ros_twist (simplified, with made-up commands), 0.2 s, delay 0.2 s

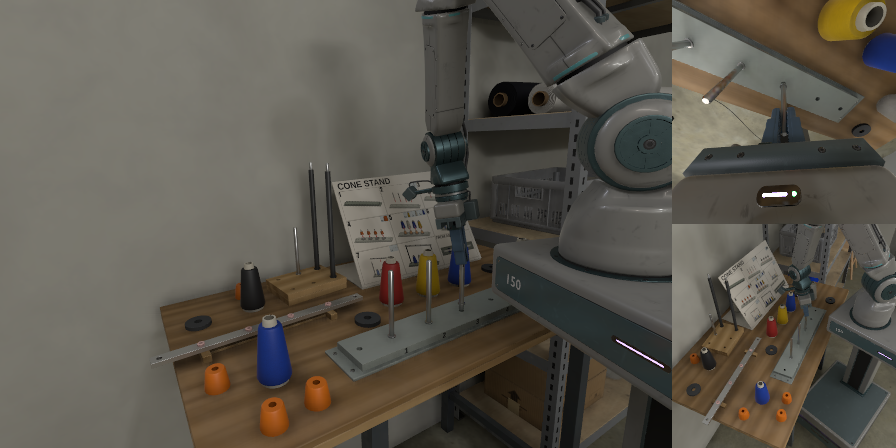R 154 -252 138, -13 12 -98, -66 -75 0, 9. Base. Camera 534 410 392, -18 -96 -23, -98 20 -5

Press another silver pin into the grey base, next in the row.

twist: {linear: {x: 0.000, y: 0.000, z: 0.000}, angular: {x: 0.00, y: 0.00, z: 0.00}}
gripper: {position: 0.000}
cmd_vel: {linear: {x: 0.000, y: 0.000}, angular: {z: 0.00}}
